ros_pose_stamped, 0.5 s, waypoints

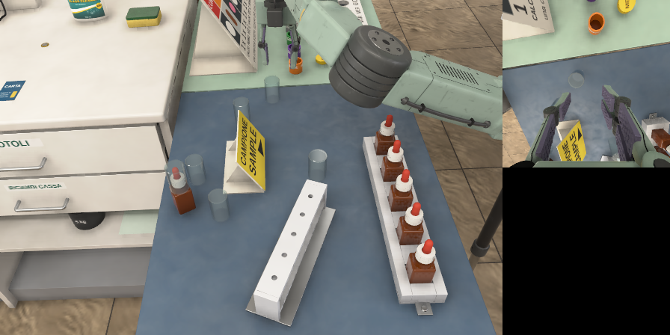R 671 -283 132, 0 0 -100, -99 17 0, 52. Base. Camera 697 639 715, 5 -70 -71, -100 1 -8
pose: {position: {x: 0.6713, y: -0.2835, z: 0.1324}, orientation: {x: -0.644, y: 0.765, z: 0.003, w: 0.000}}
gripper: {position: 0.0522}
base: {forward: 0.0000, left: 0.0000, turn_left: 0.000}

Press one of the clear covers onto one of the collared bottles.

pose: {position: {x: 0.6889, y: -0.3009, z: 0.0926}, orientation: {x: -0.704, y: 0.710, z: 0.002, w: 0.001}}
